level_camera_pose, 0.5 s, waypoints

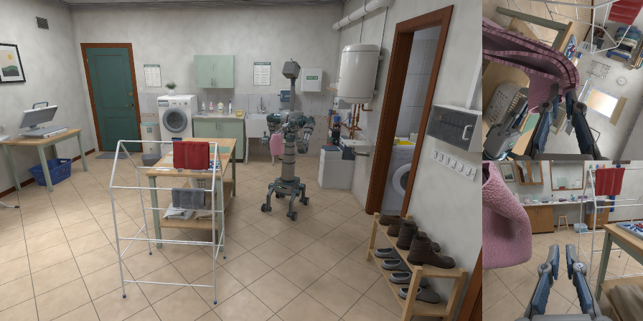R 234 742 2713, -19 0 -98, -98 0 19, 10. L 356 615 2618, -81 44 -39, -30 -88 -38, 9. Base. Camera 1711, 0 32 95, 100 0 0
R559686928481500402402500519010 L589654904419544461470412462009 B500500500

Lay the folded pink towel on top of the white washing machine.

L589654905420544461470412462005 B470539588
